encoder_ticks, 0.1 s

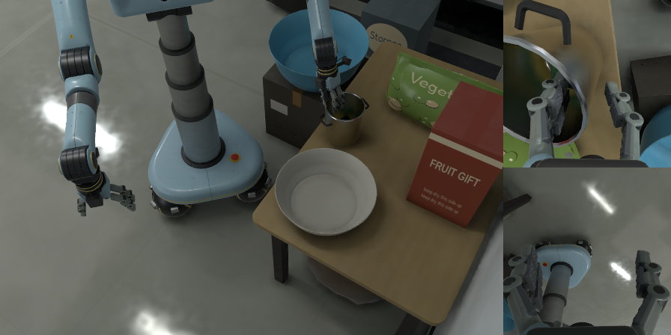R joints 54 0 45 0 -101 0, 619 -241 334, -7 0 -100, 0 -100 0, 104. L joints -31 40 96 29 -52 -52, 227 486 108, 20 11 -97, -85 -47 -23, 45. Torso joints 495. Camera 1344 74 1447, -57 5 -82, 19 98 -7
2659,2048,2559,2048,896,2048,104,1694,2505,3141,2374,1460,1460,45,495

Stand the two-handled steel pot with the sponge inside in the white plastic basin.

2659,2048,2559,2048,896,2048,104,1694,2506,3142,2375,1459,1461,5,495
